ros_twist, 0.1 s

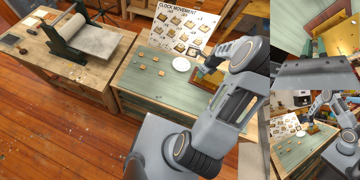R 544 -32 103, 0 0 -100, 85 -53 0, 19. Base. Camera -3 191 729, 40 17 -90, 39 -92 0

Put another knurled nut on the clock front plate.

twist: {linear: {x: 0.000, y: 0.000, z: 0.000}, angular: {x: 0.00, y: 0.00, z: -2.26}}
gripper: {position: 0.000}
cmd_vel: {linear: {x: 0.000, y: 0.000}, angular: {z: 0.00}}
